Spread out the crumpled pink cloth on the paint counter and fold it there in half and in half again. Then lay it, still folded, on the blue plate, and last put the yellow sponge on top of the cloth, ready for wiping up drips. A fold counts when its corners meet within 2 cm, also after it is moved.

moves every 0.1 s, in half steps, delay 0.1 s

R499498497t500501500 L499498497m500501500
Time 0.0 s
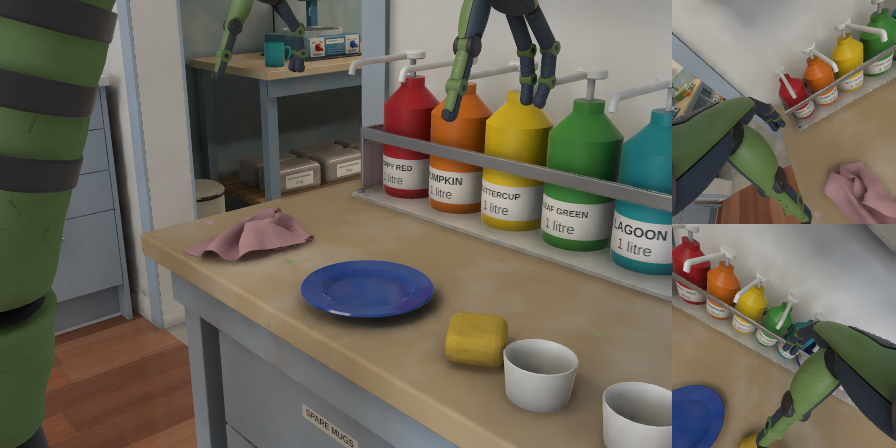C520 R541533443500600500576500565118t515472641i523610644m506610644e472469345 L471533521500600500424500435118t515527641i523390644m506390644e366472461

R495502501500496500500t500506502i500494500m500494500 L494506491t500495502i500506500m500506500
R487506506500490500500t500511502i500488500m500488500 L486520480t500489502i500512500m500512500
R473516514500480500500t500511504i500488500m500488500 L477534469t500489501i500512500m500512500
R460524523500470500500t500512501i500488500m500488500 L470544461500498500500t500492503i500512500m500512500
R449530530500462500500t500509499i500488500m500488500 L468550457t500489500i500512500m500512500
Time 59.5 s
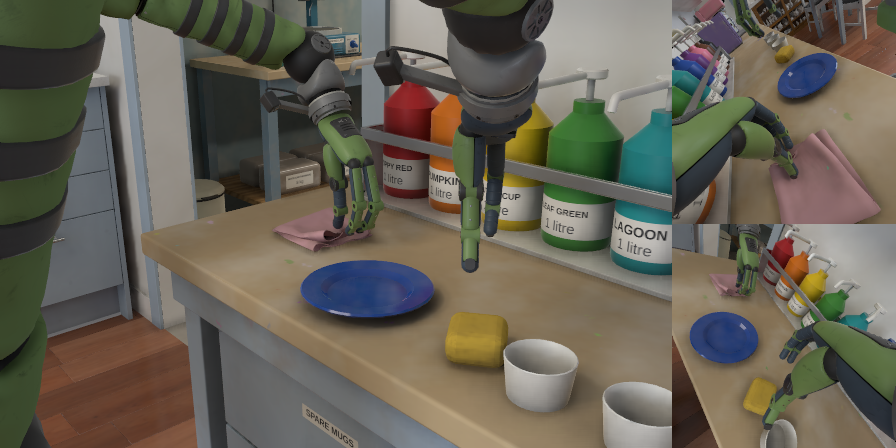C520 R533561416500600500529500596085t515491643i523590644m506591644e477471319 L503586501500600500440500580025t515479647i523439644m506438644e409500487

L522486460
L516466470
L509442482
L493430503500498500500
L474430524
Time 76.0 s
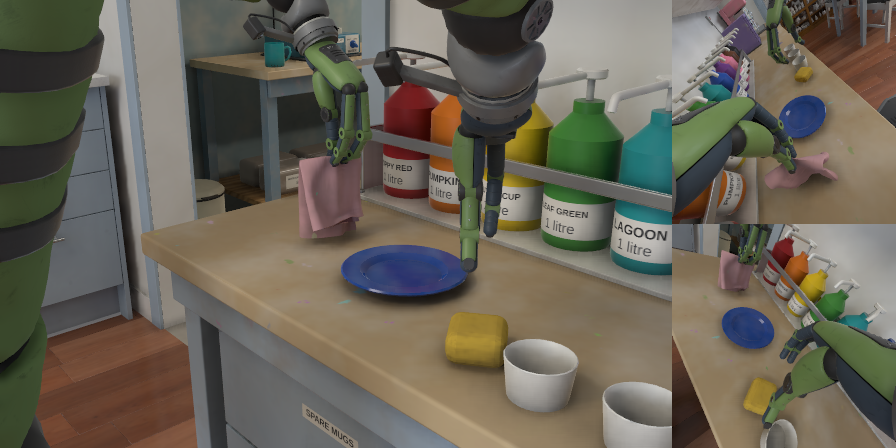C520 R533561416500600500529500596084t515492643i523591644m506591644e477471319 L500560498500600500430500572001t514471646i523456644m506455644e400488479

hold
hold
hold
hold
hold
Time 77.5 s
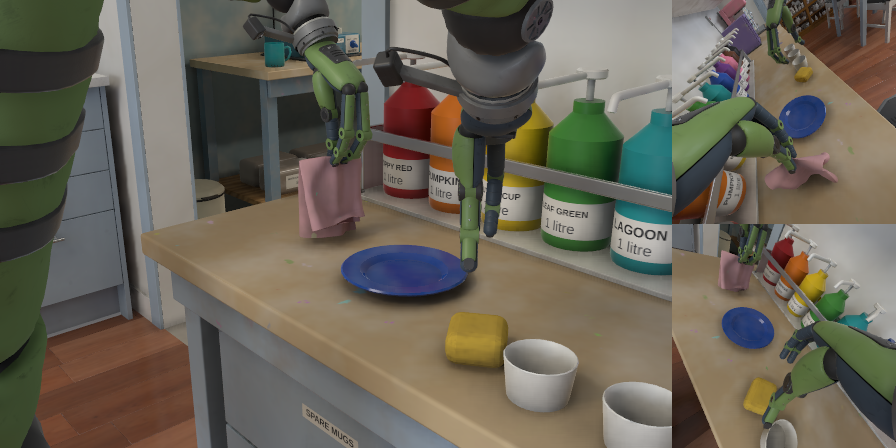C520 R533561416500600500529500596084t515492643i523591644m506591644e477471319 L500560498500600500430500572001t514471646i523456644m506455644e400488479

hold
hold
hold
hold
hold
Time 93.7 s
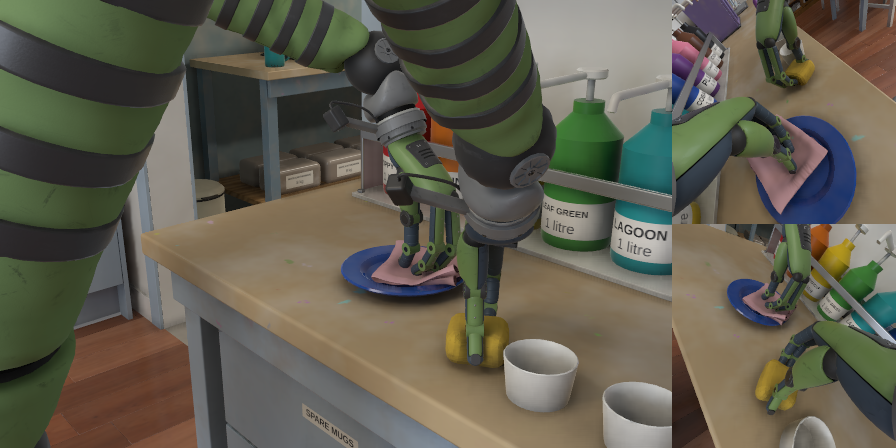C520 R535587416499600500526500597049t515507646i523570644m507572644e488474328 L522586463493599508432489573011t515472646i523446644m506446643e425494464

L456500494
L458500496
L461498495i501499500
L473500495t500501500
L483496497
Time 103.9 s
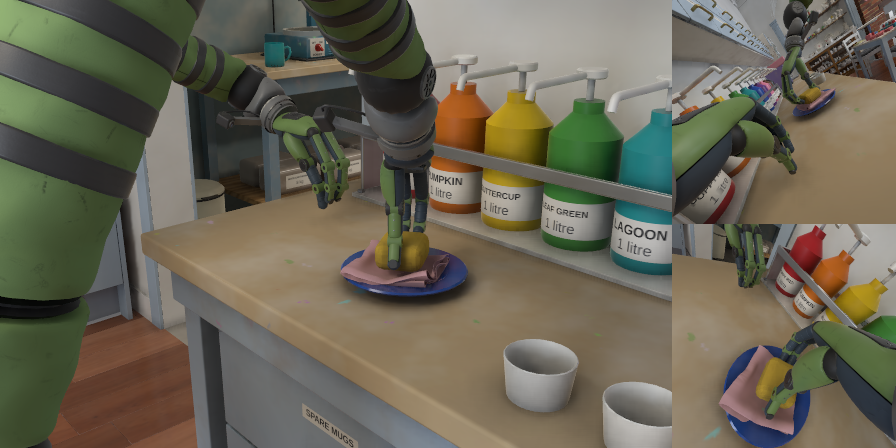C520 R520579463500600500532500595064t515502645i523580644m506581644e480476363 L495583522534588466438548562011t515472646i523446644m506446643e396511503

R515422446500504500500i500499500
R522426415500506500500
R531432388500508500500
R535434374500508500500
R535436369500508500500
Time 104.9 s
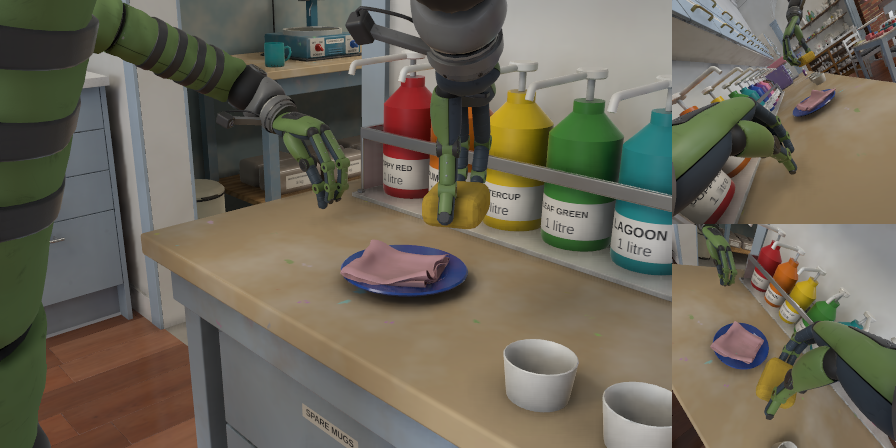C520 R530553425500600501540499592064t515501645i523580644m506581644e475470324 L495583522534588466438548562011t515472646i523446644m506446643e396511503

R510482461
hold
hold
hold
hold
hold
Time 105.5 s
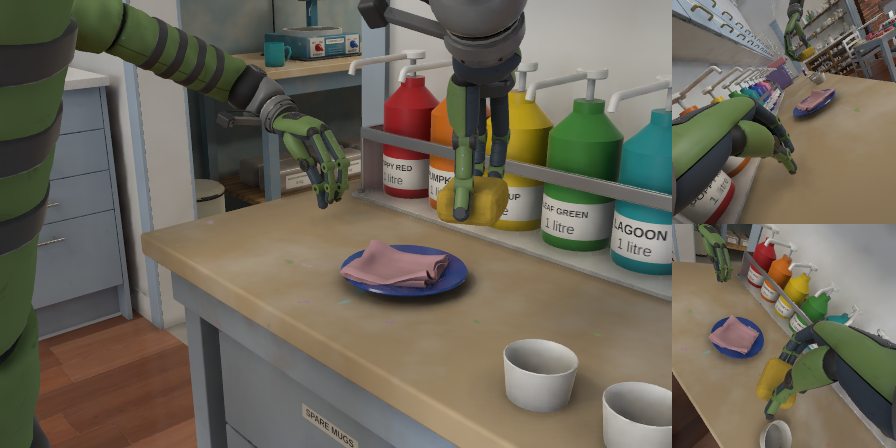C520 R532550418500600500541500591064t515501645i523580644m506581644e474470317 L495583522534588466438548562011t515472646i523446644m506446643e396511503

Rt500505501i500497500m500498500
hold
Rt500505501i500496499
Rt500505501m500497499
hold
Ri499497500
Rt500504501
hold
Rm500498500
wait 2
R492506516
R486516538501498498500m500498500
R479530569501496498500
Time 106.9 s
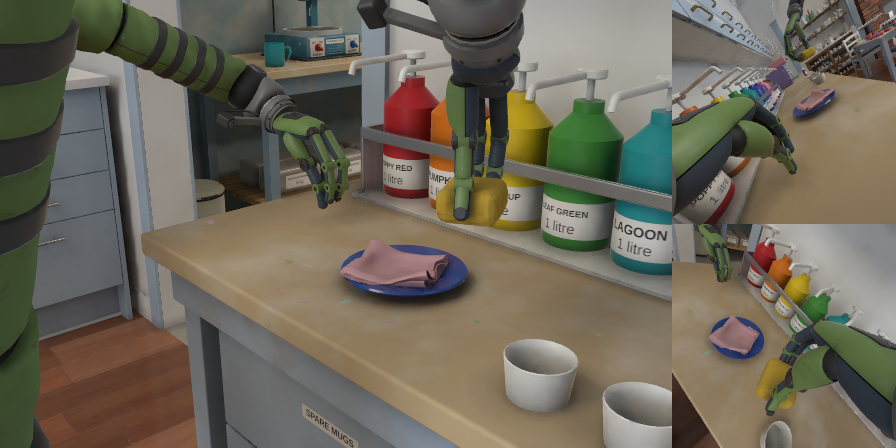C520 R532551420500600500541500591057t515506646i523577644m506578644e474470317 L495583522534588466438548562011t515472646i523446644m506446643e396511503

R471540593501494498500
R467548611502492501500t500504500
R463552622502490501500
R460556626503490499500i500497500
R460558626501490498500t500504501i500496500m500497500
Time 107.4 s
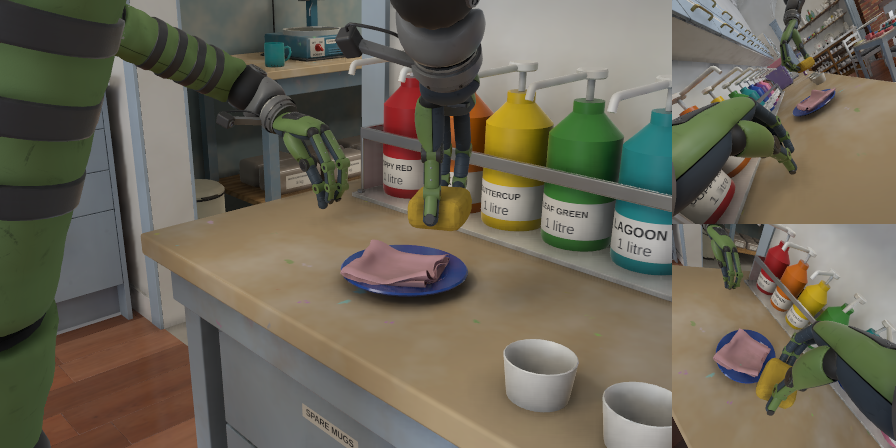C520 R526559440500600500537500593056t515506646i523577644m506578644e476470334 L495583522534588466438548562011t515472646i523446644m506446643e396511503

R464560612t500504501
R470564594501494498500i500496499m500496499e506522605
R476570570e506522586
R482570548e509522569
R489564526t500504501e512518549
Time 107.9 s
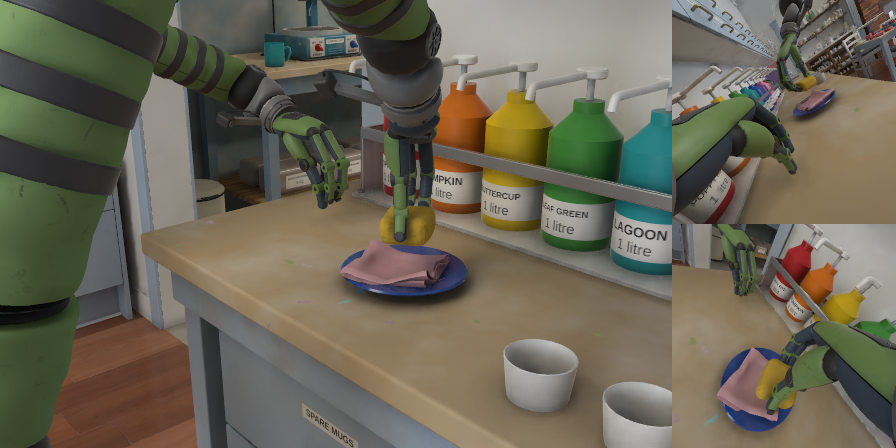C520 R520572460501600500533500595054t515507646i523574644m506576644e478473356 L495583522534588466438548562011t515472646i523446644m506446643e396511503

R495554511502500501500e512516533
R498536503e511510521
R498518499
hold
hold
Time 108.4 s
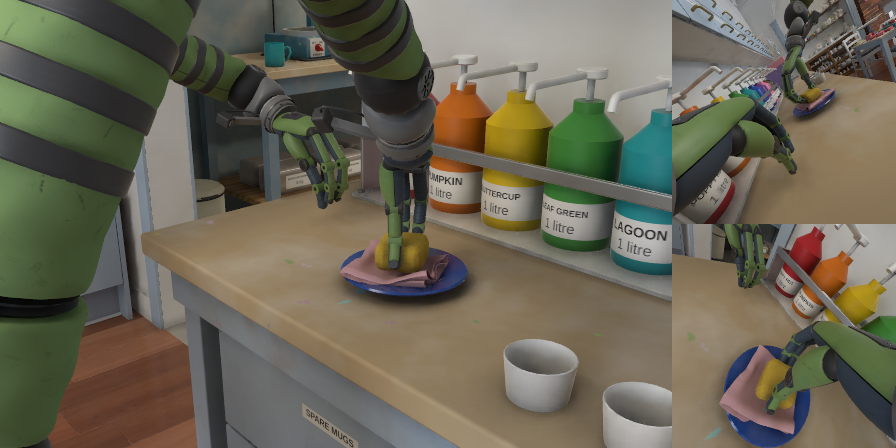C520 R519581462500600501533499595054t515507646i523574644m506576644e480476363 L495583522534588466438548562011t515472646i523446644m506446643e396511503

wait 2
R499502497
R499506497
R499508497
R501510498
R501510498
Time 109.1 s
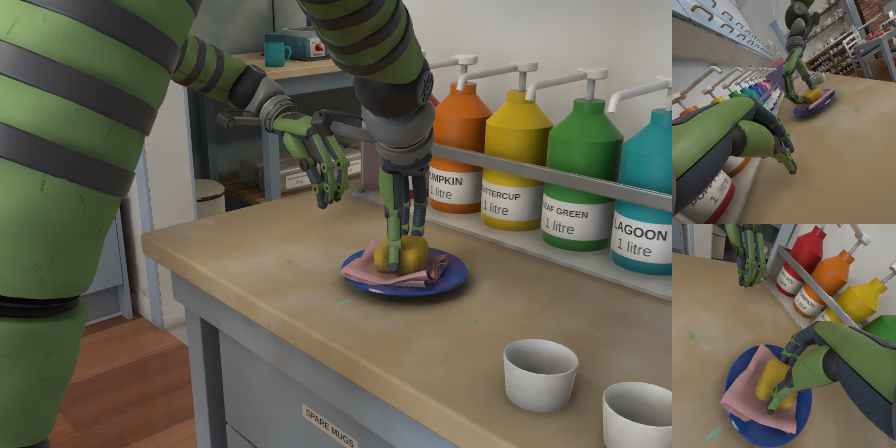C520 R519582462500600501532499595054t515507646i523574644m506576644e480476363 L495583522534588466438548562011t515472646i523446644m506446643e396511503

R499510497
R499510497
R499510497
hold
hold
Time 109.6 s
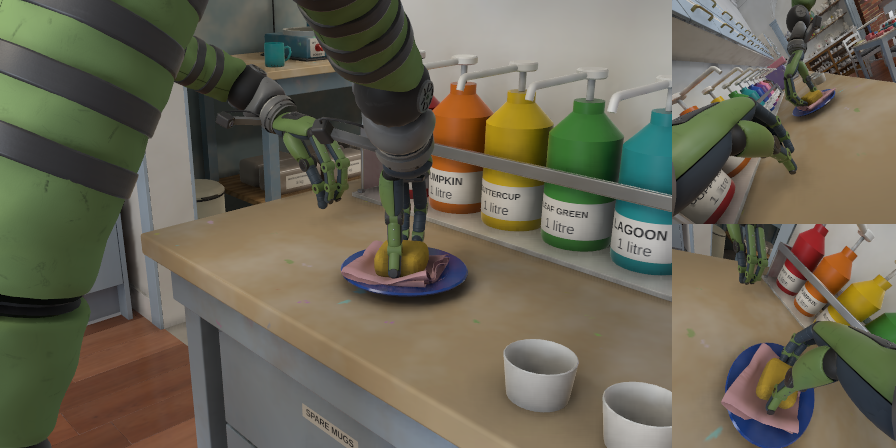C520 R519584462500600501532499595054t515507646i523574643m506576643e481477364 L495583522534588466438548562011t515472646i523446644m506446643e396511503

R499496497
hold
hold
hold
hold
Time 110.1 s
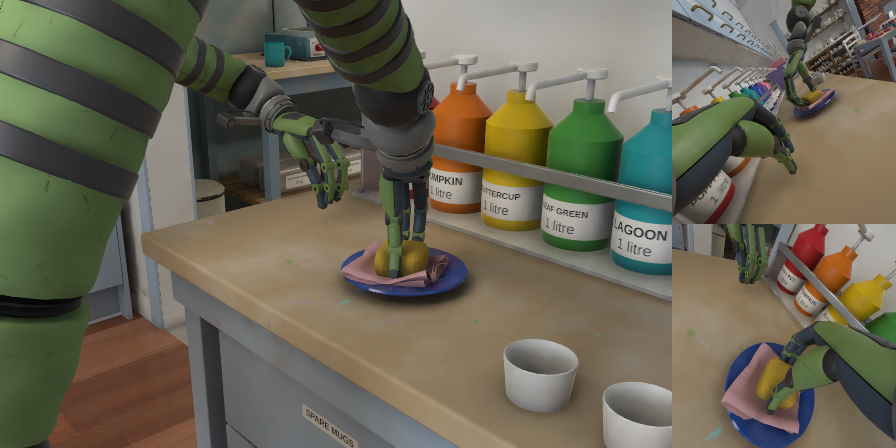C520 R519584462500600501532499595054t515507646i523574643m506576643e481477364 L495583522534588466438548562011t515472646i523446644m506446643e396511503

hold
Rt500503500i500499500m499500500
Rt500495499i500507500m500506500
Rt500487497i500514500m500513500
Rt500486497i500514500m500513500
Rt500488497i500510500
Rt500491498i500504500
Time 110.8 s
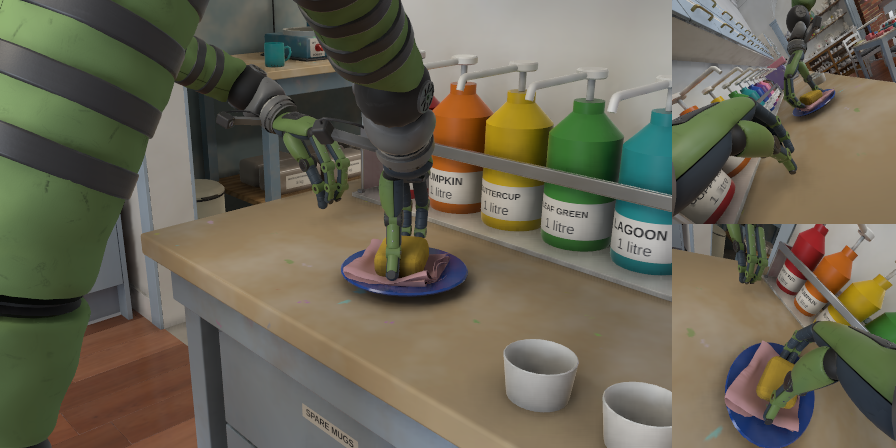C520 R519584462500600501532499595081t515494644i523589644m506590644e481477364 L495583522534588466438548562011t515472646i523446644m506446643e396511503

Rt500494498
Rt500498500
Rt500502501
hold
hold
Rt500501500
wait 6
R498496499
R498494499
hold
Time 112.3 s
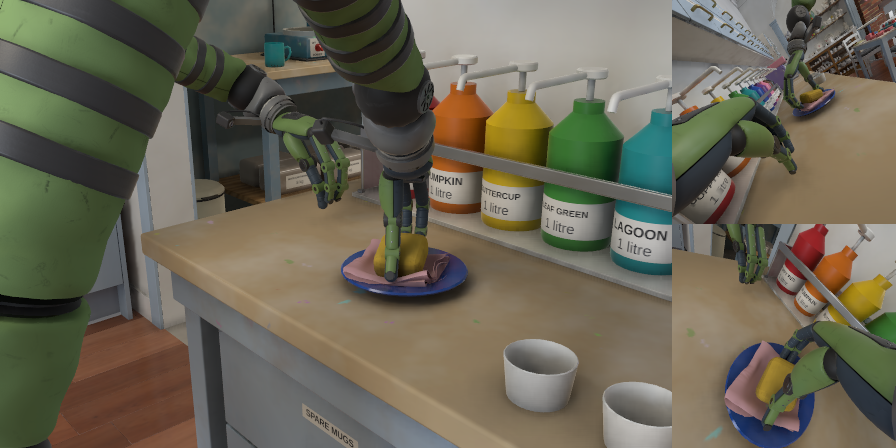C520 R519584462500600501532499595087t515490643i523591644m506591644e481477364 L495583522534588466438548562011t515472646i523446644m506446643e396511503

R499494497
hold
hold
hold
R499480497 L497494498t500503500i500497500m500497500
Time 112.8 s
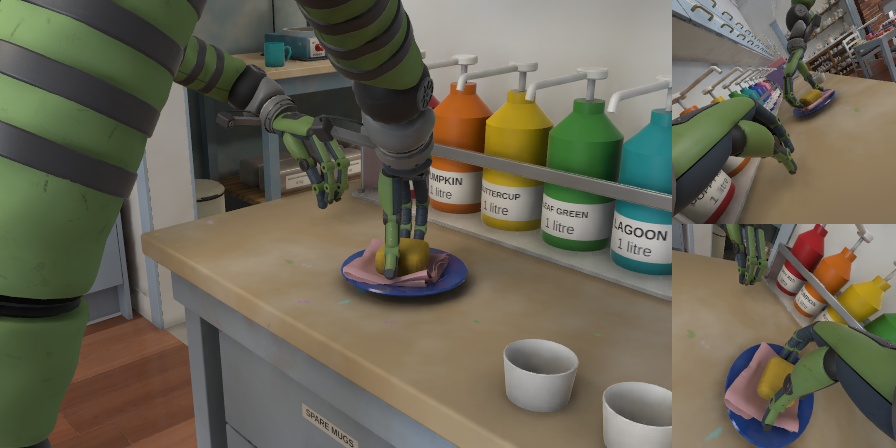C520 R519583463500600501532499595087t515490643i523591644m506591644e480476364 L495583522534588466438548562011t515472646i523446644m506446643e396511503

R499460497 L494490499t500509500i500491500m500491500
R499438497 L491486499t500514500i500486500m500486500
R500426496t500498500i500503500m500503500 L489484498t500517499i500484500m500484500
R504422482t500495502i500507500m500507500 L489484498t500518498i500483500m500483500
R511426460500502500500t500499501 L489484498t500516498i500485500m500485500
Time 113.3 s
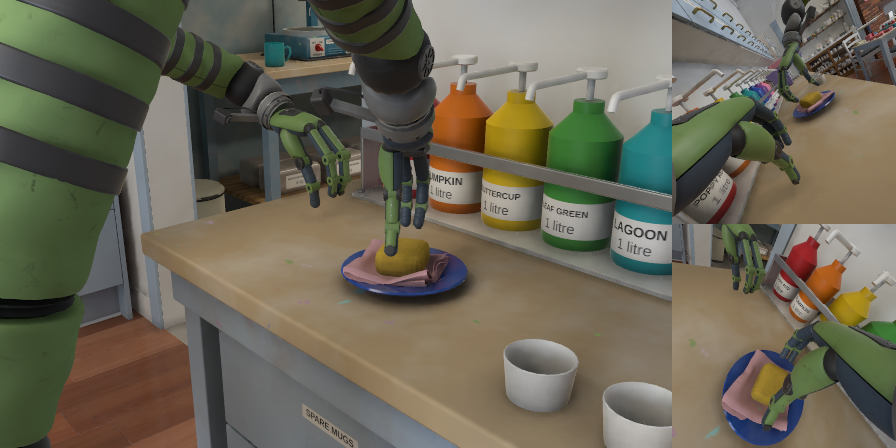C520 R519574462500600501532499595089t515489643i523593644m506593644e479475361 L494581522534588466438548562044t515488646i523429644m507429643e395510502

R519434430500504500500t500496499 L491484499
R526440404500506500500t500496498 L491484499
R531446388500508500500 L491484499
R534448380499508502500 L489484498
R533450377499508502500 L489484498
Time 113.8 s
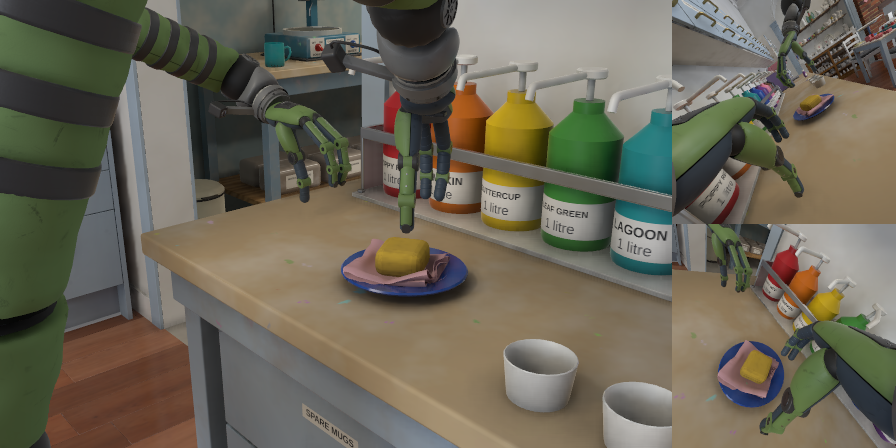C520 R524562447501600501536499593099t515485644i523598644m506598644e476471345 L492578522534588466438548562069t515501645i523417644m507416643e393509502

R535450378497508501500 L489484498t500501500
R532454383498508499500 L491484499
R529458396498506499500 L491486499
R523466416500506500500
R516474439499504502500 L496494500
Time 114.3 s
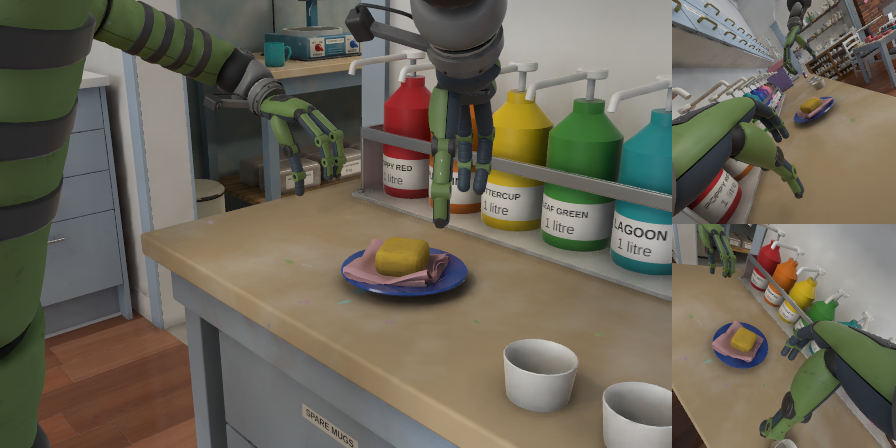C520 R531552424500600501540499591100t515483643i523598644m506598644e475470324 L490576522534588466438548562070t515502645i523417644m507416643e392507501

R509484463
hold
R501496491
hold
hold
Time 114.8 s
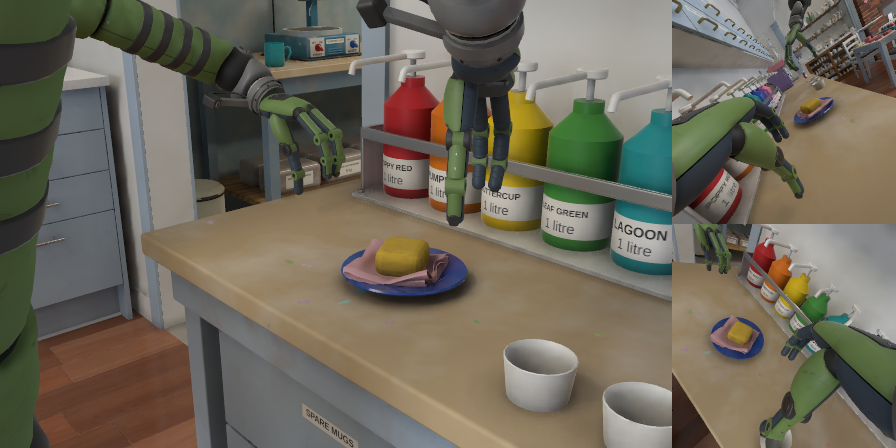C520 R532550418500600500542500591100t515483643i523598644m506598644e474470317 L490575522534588466438548562070t515502645i523417644m507416643e392507501

hold
hold
hold
hold
hold
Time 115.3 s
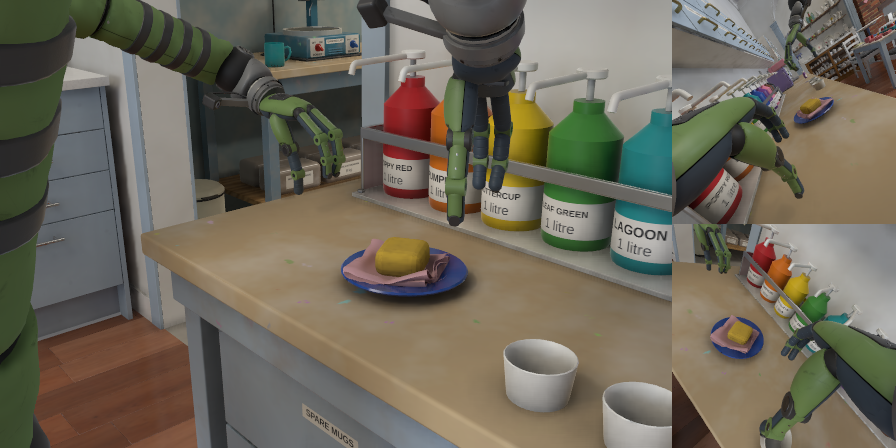C520 R532550418500600500542500591100t515483643i523598644m506598644e474470317 L490575522534588466438548562070t515502645i523417644m507416643e392507501

hold
hold
hold
hold
hold
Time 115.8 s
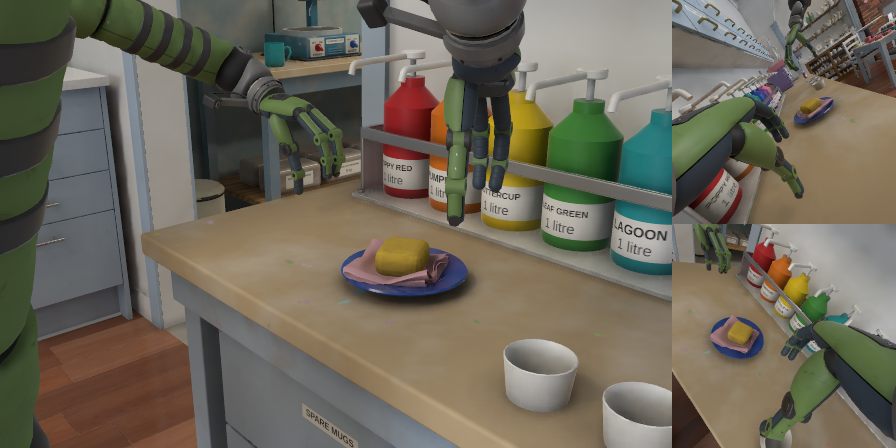C520 R532550418500600500542500591100t515483643i523598644m506598644e474470317 L490575522534588466438548562070t515502645i523417644m507416643e392507501

done
